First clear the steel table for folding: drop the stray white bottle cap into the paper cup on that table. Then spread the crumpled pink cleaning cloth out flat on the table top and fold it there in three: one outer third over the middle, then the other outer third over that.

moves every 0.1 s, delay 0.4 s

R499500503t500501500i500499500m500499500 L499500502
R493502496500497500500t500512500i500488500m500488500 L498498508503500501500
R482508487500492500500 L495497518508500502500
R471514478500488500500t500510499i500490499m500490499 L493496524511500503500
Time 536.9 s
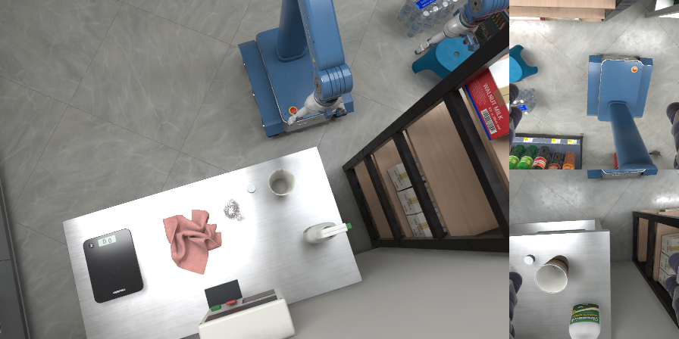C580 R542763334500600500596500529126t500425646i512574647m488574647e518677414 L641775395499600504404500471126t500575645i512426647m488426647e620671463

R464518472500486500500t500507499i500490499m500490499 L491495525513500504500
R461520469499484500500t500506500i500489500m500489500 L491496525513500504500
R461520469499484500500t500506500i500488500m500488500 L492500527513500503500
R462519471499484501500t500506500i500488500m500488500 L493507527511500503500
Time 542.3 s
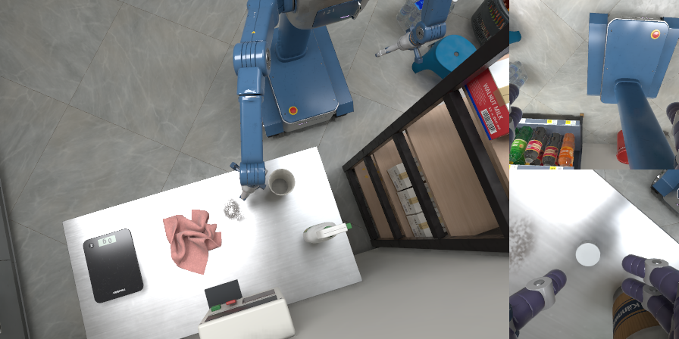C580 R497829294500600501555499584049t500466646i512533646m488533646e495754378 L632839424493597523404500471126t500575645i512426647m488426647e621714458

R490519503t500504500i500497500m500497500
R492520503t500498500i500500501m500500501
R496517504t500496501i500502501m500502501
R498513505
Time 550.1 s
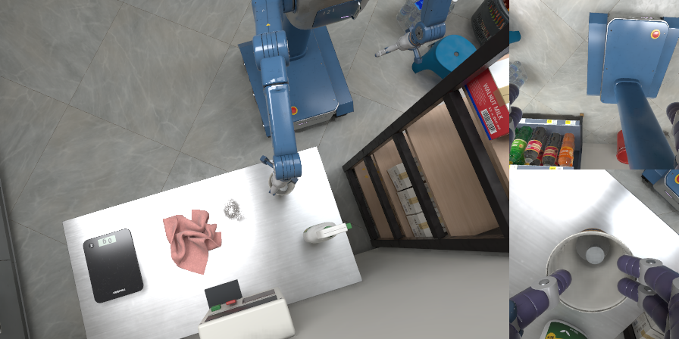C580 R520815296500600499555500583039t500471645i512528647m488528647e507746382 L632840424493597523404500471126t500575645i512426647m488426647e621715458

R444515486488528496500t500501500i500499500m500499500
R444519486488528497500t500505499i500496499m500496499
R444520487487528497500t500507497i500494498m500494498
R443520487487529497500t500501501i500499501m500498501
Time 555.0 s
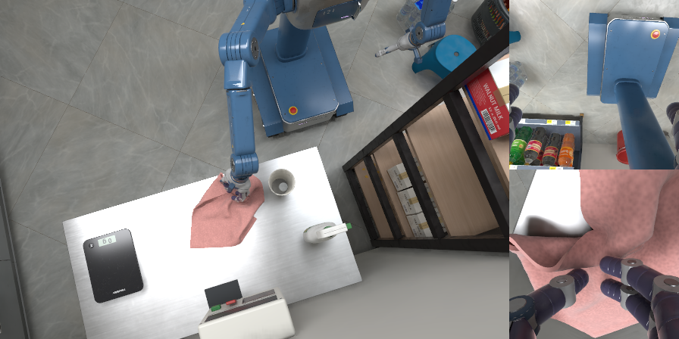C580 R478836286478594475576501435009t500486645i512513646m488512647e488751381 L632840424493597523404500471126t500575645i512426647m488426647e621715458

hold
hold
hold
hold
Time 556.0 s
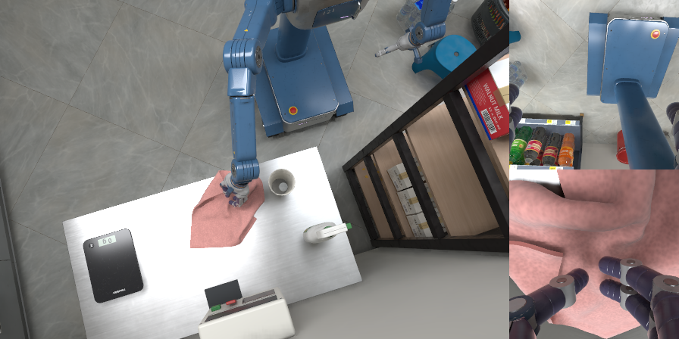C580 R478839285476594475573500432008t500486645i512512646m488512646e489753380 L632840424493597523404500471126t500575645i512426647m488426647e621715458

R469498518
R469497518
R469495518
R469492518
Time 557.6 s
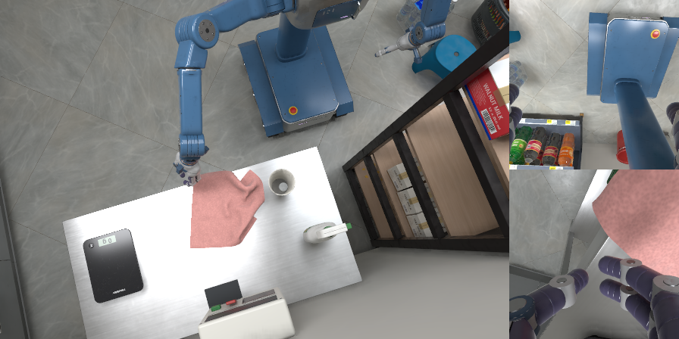C580 R439832301477594475573499432008t500486645i512512646m488512646e456754398 L632840424493597523404500471126t500575645i512426647m488426647e622715458

hold
hold
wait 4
R506502494504492496500
R513507481508483493500
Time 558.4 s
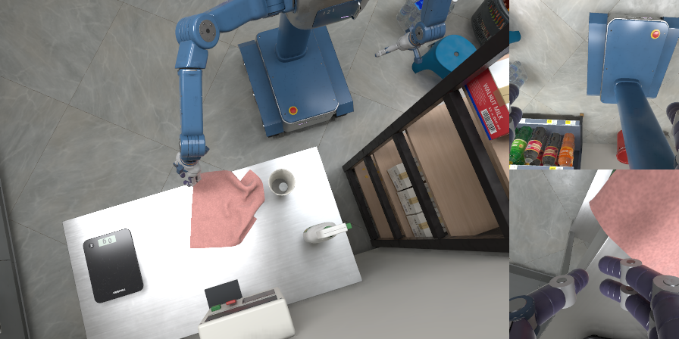C580 R439832301476594475573500431008t500486645i512512646m488512646e456754398 L632840424493597523404500471126t500575645i512426647m488426647e621715458

R517513477507482493500
R515518484505486494500
R508519495502491497500
R503517504
R499509508
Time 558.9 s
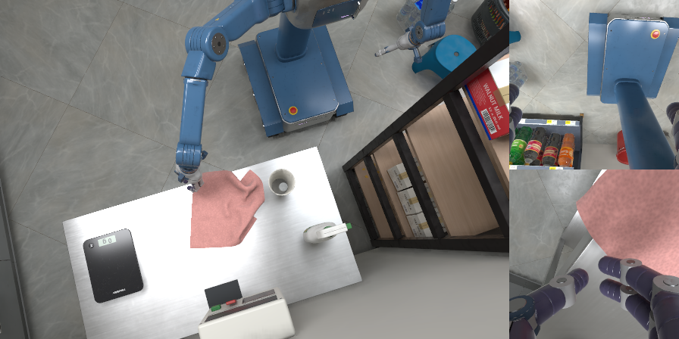C580 R444836293488597480584499446008t500486645i512512646m488512646e466759387 L632840424493597523404500471126t500575645i512426647m488426647e621715458

hold
R499499508500501500500
hold
hold
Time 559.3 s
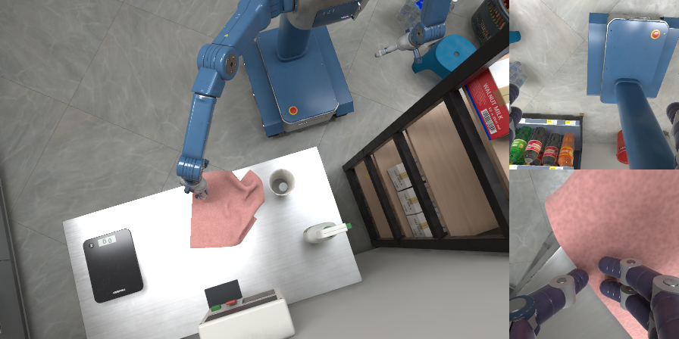C580 R446843290492598481588498453008t500486645i512512646m488512646e470765382 L632840424493597523404500471126t500575645i512426647m488426647e621715458

hold
R490499502499498502500
R481499497499494503500
R477499494495492505500
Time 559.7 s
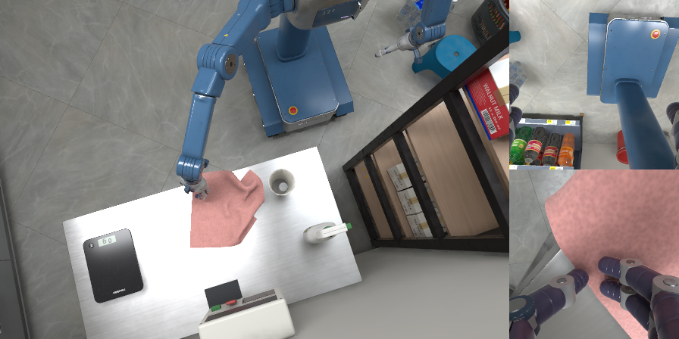C580 R446843290493598481588498453008t500486645i512512646m488512646e470765382 L632840424493597523404500471126t500575645i512426647m488426647e621715458

R477499493491492508500i500501501
R475498495489492510500
R475498495489492511500
R478498496491493510500
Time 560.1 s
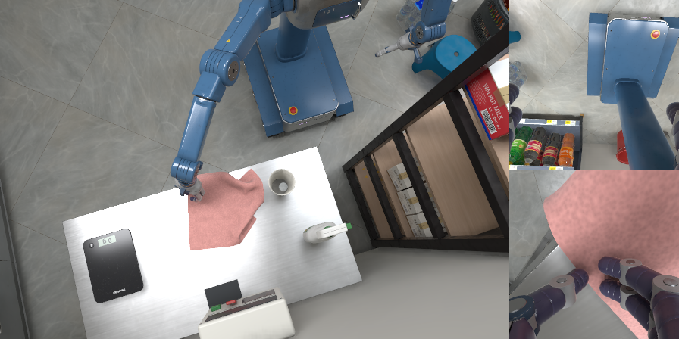C580 R440843286491597477592500460008t500486645i512511646m488512646e471772379 L632840424493597523404500471126t500575645i512426647m488426647e622715458

R481499497492494508500
R489499502495496505500
hold
hold
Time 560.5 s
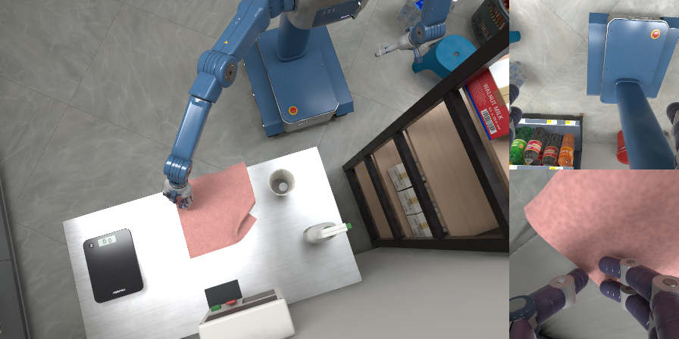C580 R429842280482591462596507471008t500486645i512512647m488512646e468774380 L632840425493597523404500471126t500575645i512426647m488426647e621715458

hold
hold
hold
hold
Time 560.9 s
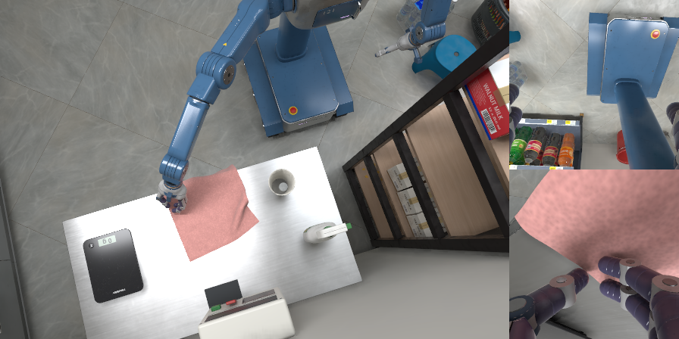C580 R426842277480588457596510475008t500486645i512512647m488512646e468776380 L632840424493597523404500471126t500575645i512426647m488426647e621715458

R503485512
R508472512
R524473507500499499500
R542483500500498498500
R551493495500498498500i500500499
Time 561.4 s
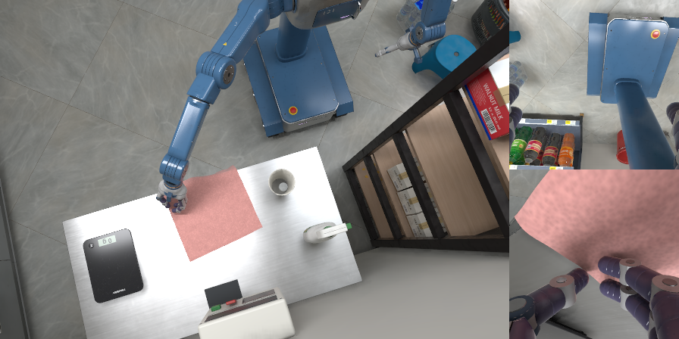C580 R426842278480588458596510475008t500486645i512512647m488512646e467774380 L632840424493597523404500471126t500575645i512426647m488426647e621715458

R555498492500498498500
R554500492499497497500
R554499492499497497500
R552498493500497497500
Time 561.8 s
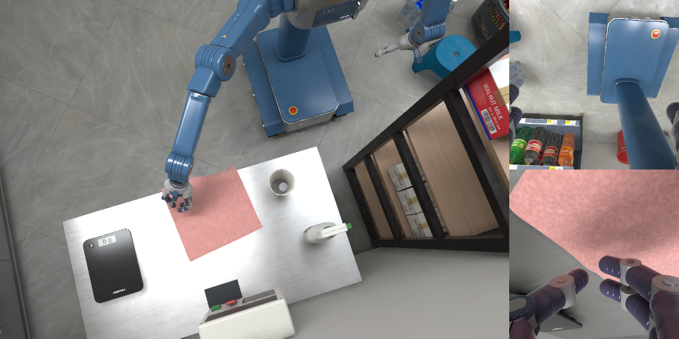C580 R438833276482588457597508477009t500486645i512512647m488512646e472765381 L632840425493597523404500471126t500575645i512426647m488426647e621715458

R549499494500497497500
R543501496499497497500
R537503498499498498500
R523511501500499498500
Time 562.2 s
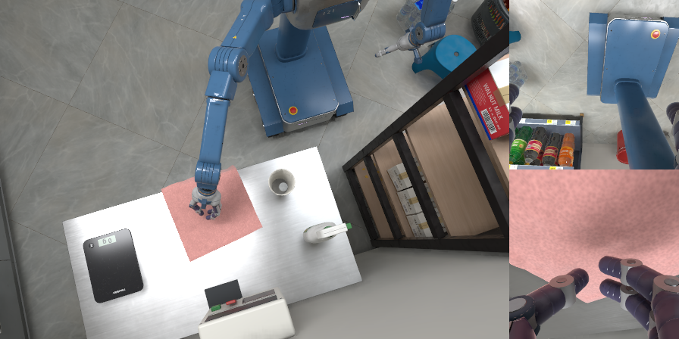C580 R462833269488589456598505482009t500486645i512512646m488512646e483763377 L632840424493597523404500471126t500575645i512426647m488426647e621715458

R512520503
R503522506
R500518508
R498508508
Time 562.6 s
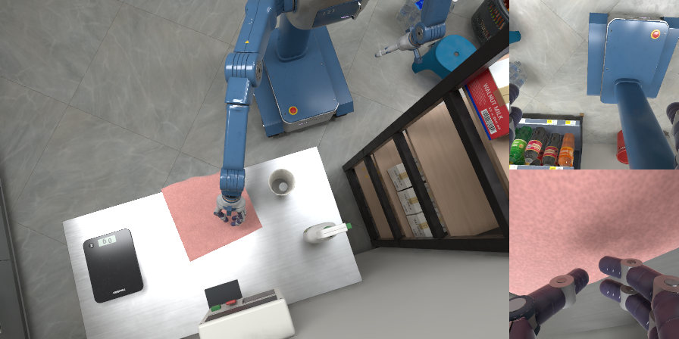C580 R481834264492589455599501486009t500486645i512512646m488512646e491766374 L632840424493597523404500471126t500575645i512426647m488426647e621715458

hold
R498501510i500500501
Ri500501501
hold
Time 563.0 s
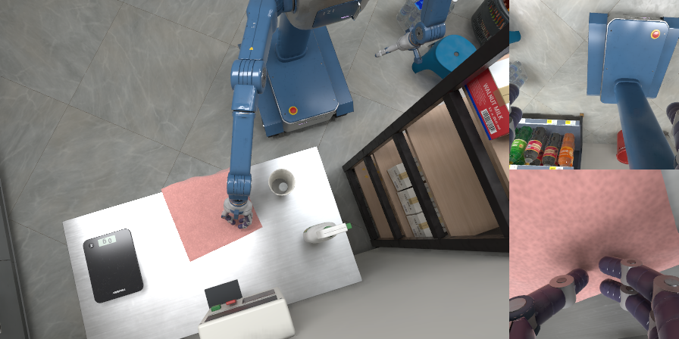C580 R483843263494589455599500487008t500486645i512512646m488512646e493770372 L632840424493597523404500471126t500575645i512426647m488426647e621715458

R498501508499500501500i500501501
R502501500495500501500
R505501492491499502500i500501502
R506501489489499502500i500502502
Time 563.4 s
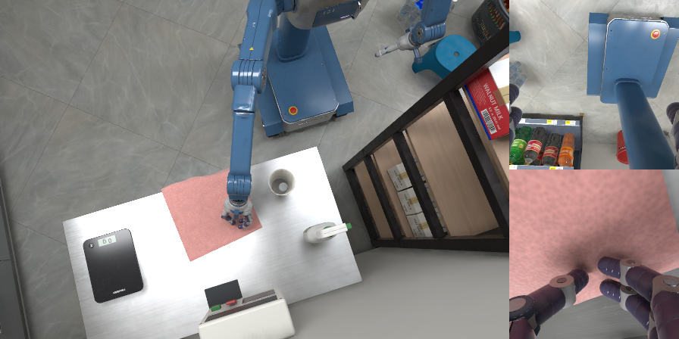C580 R483842263494589455599500487008t500486645i512511646m488512646e493770372 L632840424493597523404500471126t500575645i512426647m488426647e621715458

R506501490489499502500
R503501497493499501500i500504502
Ri500505502
Ri500506502
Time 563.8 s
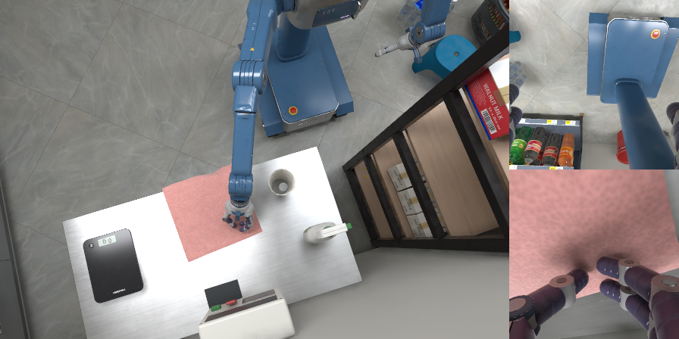C580 R485842258493585447599501488007t500486645i512509646m488512646e494771371 L632840425493597523404500471126t500575645i512426647m488426647e621715458

hold
Ri500505501
R499496510t500491500i500515501m500509500
R498483511t500484500i500524500m500516500
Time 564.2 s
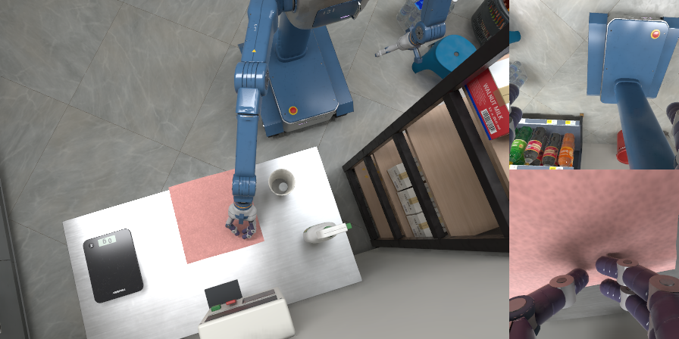C580 R487842254494580440599500490008t500486645i512510647m488512646e495772371 L632840424493597523404500471126t500575645i512426647m488426647e621715458

R497473518504499501500t500486500
R497476536511495502500i500507499
R496487553517491503500i500498499
R495496562521490503500i500495499
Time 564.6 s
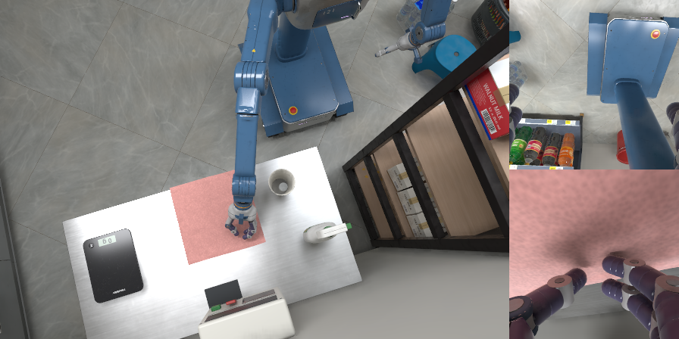C580 R486839254494580440599500490025t500479646i512524648m488519646e494770372 L632840424493597523404500471126t500575645i512426647m488426647e621715458

R495499563523489503500
R495499559522489503500i500498500
R495498554520490503500
R495498549519492503500
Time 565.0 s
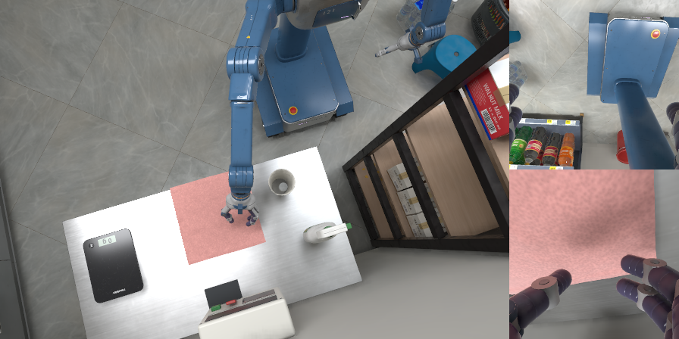C580 R486832271497590457600505502041t500471646i512530646m488528646e488755379 L632840424493597523404500471126t500575645i512426647m488426647e621715458

R495499543517493503500
R496502537514494502500
R496505528510496502500
R497511517506498501500
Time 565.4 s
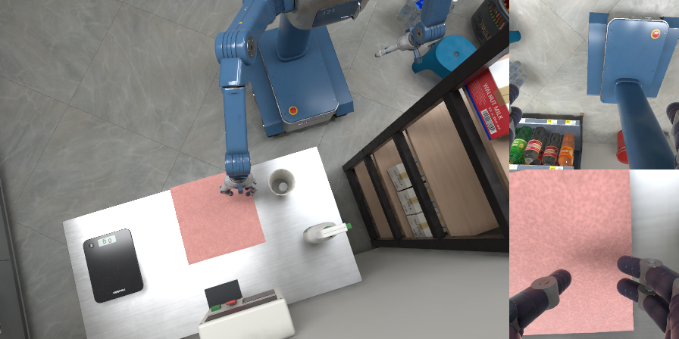C580 R485832294498599483598506520040t500471646i512528646m488528646e483748385 L632840424493597524404500471126t500575645i512426647m488426647e621715458

R498513508
hold
R498501504
hold
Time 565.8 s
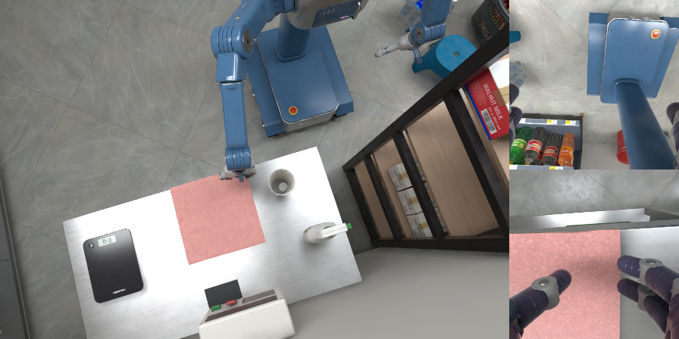C580 R484835304496600497596505528040t500471646i512528646m488528646e481747386 L632840424493597523404500471126t500575645i512426647m488426647e621715458

hold
R499507504
R501515504
R502516504501500500500
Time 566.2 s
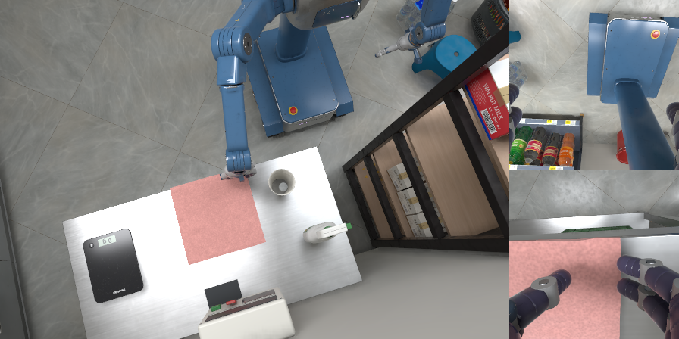C580 R484837305496600498596504528040t500471646i512528646m488528646e482747386 L632840424493597523404500471126t500575645i512426647m488426647e621715458

R501513505
R500506505
R499501504
hold
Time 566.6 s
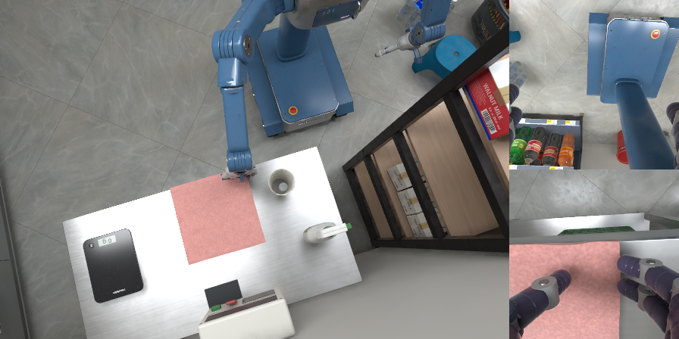C580 R485842305496600499596504528040t500471646i512528646m488528646e482749384 L632840424493597523404500471126t500575645i512426647m488426647e621715458

hold
Rt500505500i500496500m500496500
hold
R498501504t500505500i500496500m500496500
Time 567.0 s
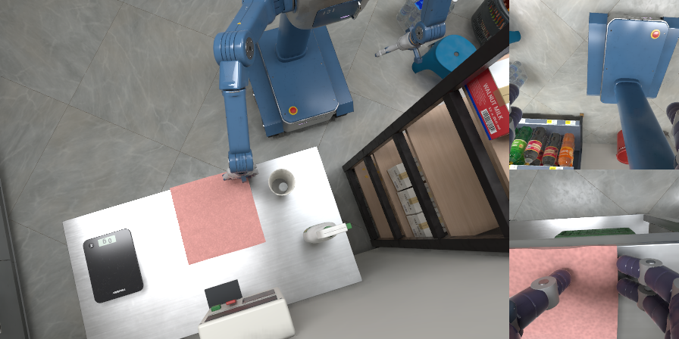C580 R486844305496600499596504528040t500470646i512528646m488528646e483750384 L632840424493597523404500471126t500575645i512426647m488426647e621715458

Rt500505500i500496500m500496500
R497501504t500505500i500496500m500496500
Rt500505500i500496500m500496500
Rt500505500i500496500m500496500
Rt500505500i500496500m500496500
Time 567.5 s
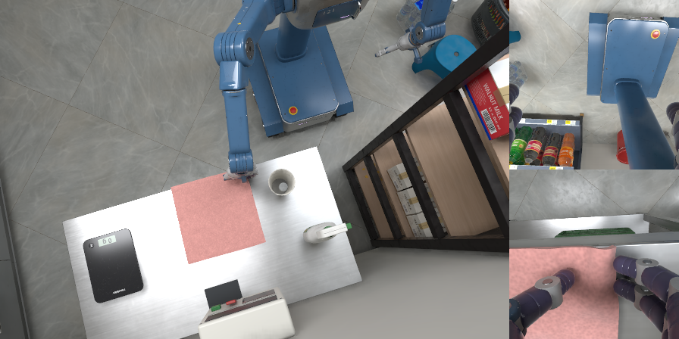C580 R486844305496600499596504528032t500475646i512524646m488524646e483750384 L632840424493597523404500471126t500575645i512426647m488426647e621715458

Rt500505500i500496500m500496500
R498502504t500505500i500496500m500496500
Rt500505500i500496500m500496500
R498501504t500504500i500496500m500496500
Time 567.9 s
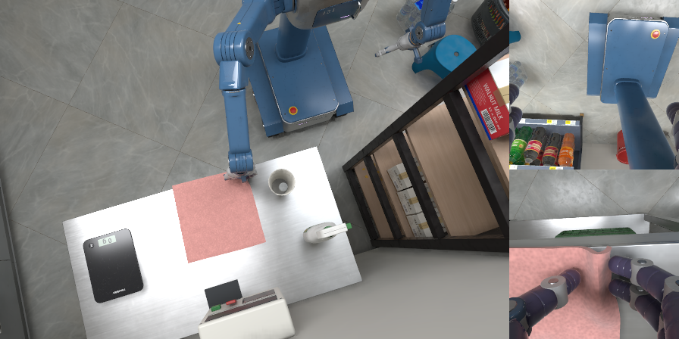C580 R486844305496600498596504528022t500481645i512520646m488519646e483750384 L632840424493597523404500471126t500575645i512426647m488426647e621715458

Rt500504500i500496500m500496500
Rt500504500i500496500m500496500
R498502504t500504500i500496500m500496500
Rt500504500i500496500m500496500
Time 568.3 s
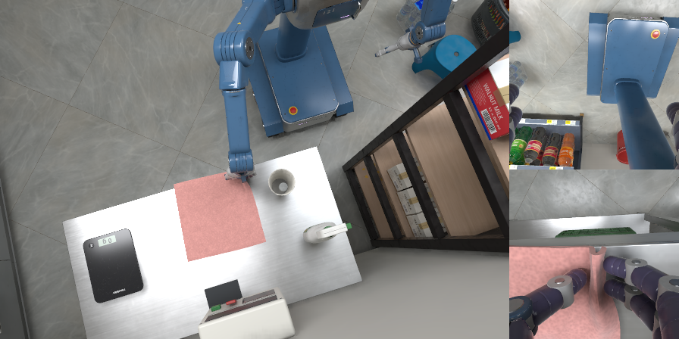C580 R486844305496600498596505528011t500486645i512515646m488515646e483750384 L632840424493597523404500471126t500575645i512426647m488426647e621715458

R498501504t500499500i500495500m500496500
Ri500495500m500495500
R498502504t500499500i500494500m500495500
Ri500494500m500494500
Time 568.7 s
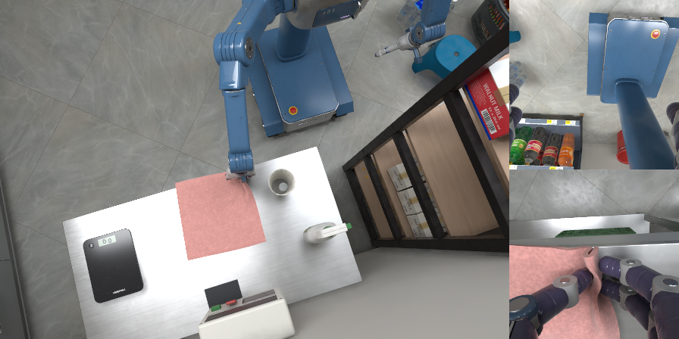C580 R486844305496600498596505528003t500490645i512511647m488510647e483750384 L632840425493597523404500471126t500575645i512426647m488426647e621715458

Rt500499500i500493499m500494499
Ri500493499m500493499
R497502503t500507498i500494497m500494497
Rt500517493i500488494m500488494
Rt500526487i500481489m500481489
